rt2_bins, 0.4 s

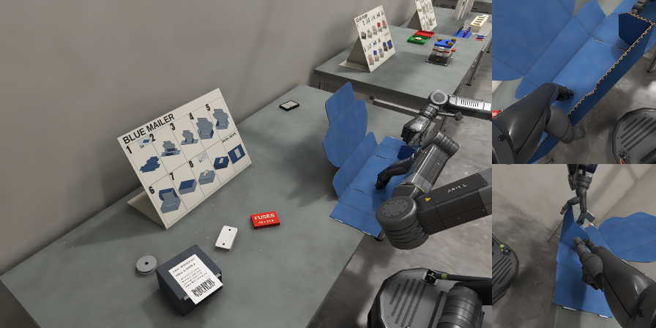R 359 -243 786, 5 31 -95, 15 94 31, 0, tips 55 104 74, 28 143 97, 5 40 64, -10 38 59, -24 37 54. L 312 55 807, -18 4 -98, -97 18 19, 76, tips 19 -12 124, 21 -104 125, 4 -103 124, -13 -107 122, -28 -104 102. Base. Camera 198 1049 1550, 48 -64 -60, -79 -61 1

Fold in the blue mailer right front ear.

0 136 148 128 128 128 147 255 128 128 128 128 128 128 128 128 128 128 128 128 128 128 128 128 128 128 128 128 128 47 128 128 128 128 128 128 128 128 128 128 128 128 128 128 128 128 128 128
